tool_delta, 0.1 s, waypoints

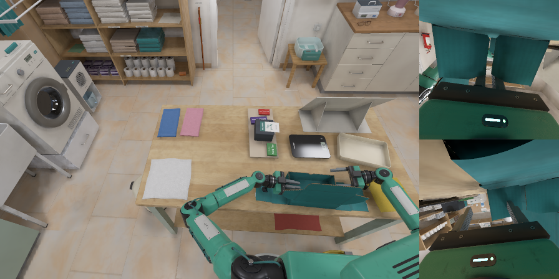R 617 1061 484, -94 31 12, -12 0 -99, 80. L 401 1034 434, 98 13 -12, 13 -6 99, 14. Base. Camera 1988, -4 81 58, 100 5 0

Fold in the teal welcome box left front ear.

R493505521496500500501 L508500499500500498503 B500500500
